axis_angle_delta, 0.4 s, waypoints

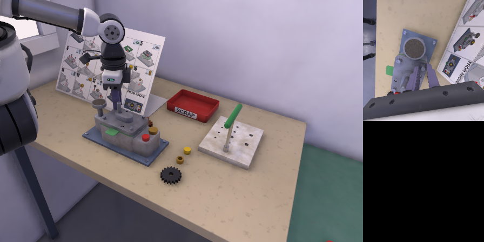R 623 118 106, 0 0 -100, 86 51 0, 19. Base. Camera 124 -336 517, 74 34 -58, 46 -88 7

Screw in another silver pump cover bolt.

position: 0.1 0.0 -0.4; rotation: -0.22 -0.24 -0.94 0.1
